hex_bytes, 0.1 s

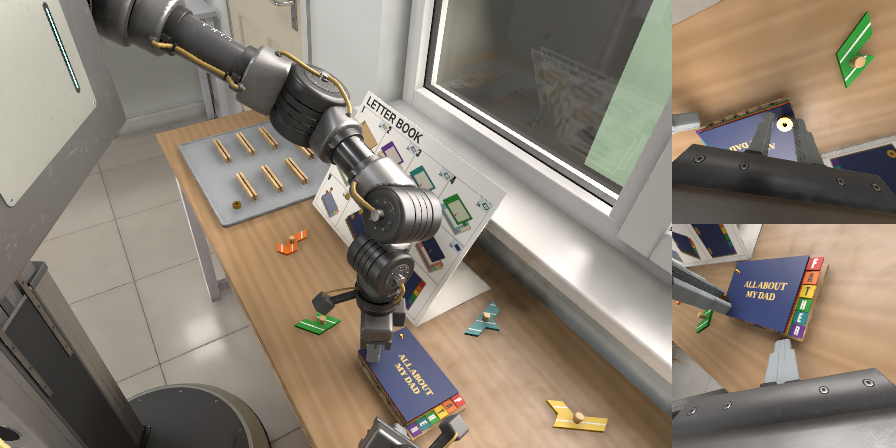R 92 709 314, 7 72 69, 83 35 -44, 0. L 62 683 453, 0 100 0, 6 0 100, 29. Base. Camera 730, 0 67 75, 100 0 0

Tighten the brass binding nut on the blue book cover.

800800800800800800FFF800800800803801A77E88800800800
